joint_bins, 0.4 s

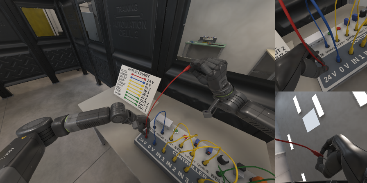R joints 54 73 -49 115 46 47 -2, 438 -196 1263, 71 65 28, -58 31 76, 1, tips 18 34 107, 19 55 108, 7 45 63, -10 43 56, -22 42 51. L joints 68 31 -79 112 68 -53 34, 373 -50 890, -26 -23 -94, -62 78 -1, 0, tips 15 -36 124, 16 -53 126, 6 -44 64, -10 -43 57, -22 -42 51. Torso joints 283. Base. Head 0 34. Camera 103 -2 1387, 80 0 -60, 0 -100 0

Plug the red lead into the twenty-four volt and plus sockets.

127 132 126 135 137 114 139 0 128 128 128 128 128 128 128 128 128 128 128 128 128 128 128 137 131 136 121 145 123 121 36 128 141 129 126 114 129 128 128 132 128 128 132 128 129 131 128 128 128 128 128 128
